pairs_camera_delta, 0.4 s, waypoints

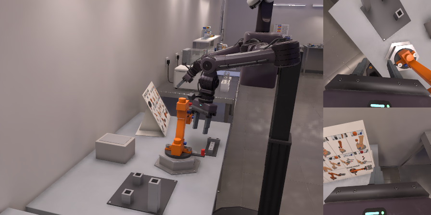R 124 -162 2223, -68 64 35, 23 -27 93, 0. L 168 92 1305, -15 96 22, -53 -27 81, 60. Base. Camera 1525, 4 -96 -29

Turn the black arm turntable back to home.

R: position x=-59 y=+12 z=+16 rotation rx=+1.2 ry=-2.9 rz=+2.9 | L: position x=+0 y=+0 z=+0 | base forward=+0 left=+0 turn_left=+0.0
